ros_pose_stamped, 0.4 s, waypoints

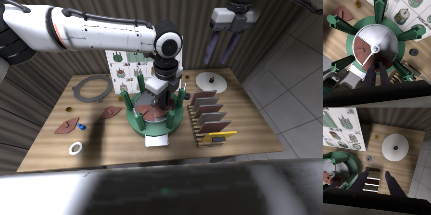R 555 -253 259, 0 0 -100, 2 -100 0, 62. L 405 -29 151, 0 0 -100, 73 -69 0, 15. Base. Head -3 56. Camera 141 -4 528, 56 -3 -83, -5 -100 0
right_pose: {position: {x: 0.5554, y: -0.2531, z: 0.2587}, orientation: {x: -1.000, y: -0.009, z: 0.000, w: 0.001}}
right_gripper: {position: 0.0616}
left_pose: {position: {x: 0.4054, y: -0.0287, z: 0.1512}, orientation: {x: -0.918, y: -0.396, z: -0.001, w: 0.001}}
left_gripper: {position: 0.0155}
base: {forward: 0.0000, left: 0.0000, turn_left: 0.000}
head: {pan: -0.052, tilt: 0.977}

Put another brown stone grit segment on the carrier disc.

right_pose: {position: {x: 0.5551, y: -0.2533, z: 0.2577}, orientation: {x: -1.000, y: -0.009, z: 0.000, w: 0.001}}
left_pose: {position: {x: 0.4063, y: -0.0300, z: 0.1275}, orientation: {x: -0.918, y: -0.396, z: -0.001, w: -0.001}}
left_gripper: {position: 0.0004}
base: {forward: -0.0001, left: 0.0000, turn_left: 0.000}
head: {pan: -0.050, tilt: 0.976}
